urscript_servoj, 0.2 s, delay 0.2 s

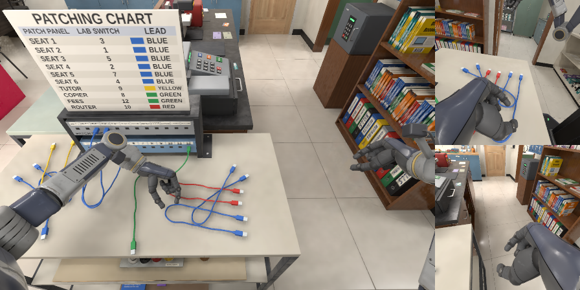R joints 76 35 -40 113 47 -90 32, 458 -371 1058, 28 45 -85, 85 -53 0, 15, tips 15 25 124, 15 68 125, 6 43 74, -10 40 66, -22 39 59. L joints 45 59 -85 60 115 -89 -44, 419 146 910, -66 -24 -71, -34 94 0, 16, tips 14 -25 124, 15 -68 125, 6 -44 74, -10 -40 66, -21 -39 60. Torso joints 633. Base. Head 0 47. Camera 113 0 1494, 68 0 -73, 0 -100 0
servoj([1.3345, 0.6049, -0.7027, 1.9743, 0.8185, -1.5783, 0.5651]) # right
rq_move(215) # right
set_thumb([0.015, 0.025, 0.124]) # right
set_index([0.015, 0.068, 0.125]) # right
set_middle([0.006, 0.043, 0.074]) # right
set_ring([-0.010, 0.040, 0.066]) # right
set_little([-0.022, 0.039, 0.059]) # right
servoj([0.7898, 1.0233, -1.4778, 1.0456, 2.0056, -1.5615, -0.7744]) # left
rq_move(213) # left
set_thumb([0.014, -0.025, 0.124]) # left
set_index([0.015, -0.068, 0.125]) # left
set_middle([0.006, -0.044, 0.074]) # left
set_ring([-0.010, -0.040, 0.066]) # left
set_little([-0.021, -0.039, 0.060]) # left
set_torso([0.633])
set_base([0.000, 0.000, 0.0000])
set_head([-0.0006, 0.8204])

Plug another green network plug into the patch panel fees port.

set_thumb([0.016, 0.025, 0.124]) # right
set_index([0.015, 0.067, 0.125]) # right
set_little([-0.021, 0.039, 0.059]) # right
servoj([0.7225, 1.0383, -1.4787, 0.9888, 2.0022, -1.6483, -0.8622]) # left
rq_move(214) # left
set_thumb([0.015, -0.025, 0.124]) # left
set_little([-0.022, -0.040, 0.059]) # left
set_head([-0.0035, 0.8187])
